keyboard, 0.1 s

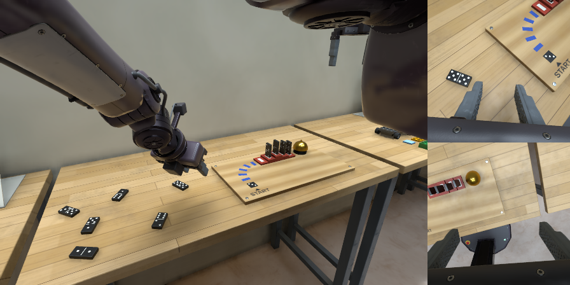R 417 42 739, 0 100 0, 98 0 22, 110. L -55 281 511, 29 75 59, 91 -2 -41, 44. Base. Camera 379, -1 38 93, 100 2 0

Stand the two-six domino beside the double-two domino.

L> a13 f5 s14 q3
